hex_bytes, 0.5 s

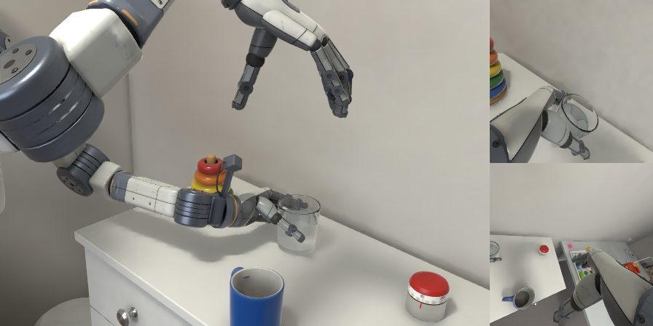R 59 203 657, 0 100 0, 100 0 1, 96, tips 15 -12 123, 21 106 124, 4 106 125, -13 107 122, -28 104 102. L 121 528 945, 91 40 -12, -13 0 -99, 96, tips 15 12 123, 21 -106 124, 4 -106 125, -13 -107 122, -28 -104 102. Camera 1383, 1 40 92, 100 -3 0

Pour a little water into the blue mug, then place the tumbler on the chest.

80080080080080080000080080080080080080080080080080080080080080080080380380D8057EC80C0728007CE80D80085681080084080080084080080082681A
